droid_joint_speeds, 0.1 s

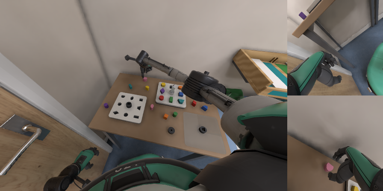R joints 66 19 -63 53 24 -71 69, 681 -207 871, 0 -1 -100, 83 -56 1, 50, tips 15 14 124, 24 79 125, 7 79 126, -10 40 66, -21 39 59. L joints -36 32 -7 108 34 -27 -20, 245 238 644, 0 1 -100, -88 47 1, 40, tips 15 -19 125, 21 -74 125, 4 -74 125, -12 -75 122, -27 -77 109. Torso joints 302. Base. Camera 105 -22 1352, 60 -19 -78, -28 -96 2

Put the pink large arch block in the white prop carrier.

[0.00, -0.11, 0.02, -0.19, -0.08, -0.03, 0.25, 0.49, 0.000, 0.000, 0.000, 0.000, 0.000, 0.000, 0.000, 0.000, 0.000, 0.000, 0.000, 0.000, 0.000, 0.000, 0.000, 0.00, 0.00, 0.00, 0.00, -0.01, 0.00, 0.00, 0.58, 0.000, 0.000, 0.000, 0.000, 0.000, 0.000, 0.000, 0.000, 0.000, 0.000, 0.000, 0.000, 0.000, 0.000, 0.000, 0.000, 0.000, 0.000, 0.00]
